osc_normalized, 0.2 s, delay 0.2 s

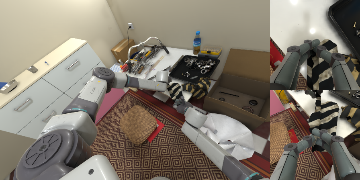R 651 328 426, 40 72 -57, 86 -51 -5, 0, tips 0 -3 145, 12 1 147, -12 4 145. L 775 499 416, 43 27 -86, 76 -63 18, 0, tips 0 1 144, 12 3 145, -12 -3 148. Camera 322 70 1122, 26 65 -71, 66 -66 -37

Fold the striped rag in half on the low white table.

[0.039, -0.026, -0.018, 0.048, 0.088, -0.072, 1.00, 0.000, 0.000, 0.000, 0.000, 0.000, 0.000, 0.000, 0.000, 0.000, 0.032, -0.017, -0.010, 0.053, 0.061, 0.032, 1.00, 0.000, 0.000, 0.000, 0.000, 0.000, 0.000, 0.000, 0.000, -0.006]
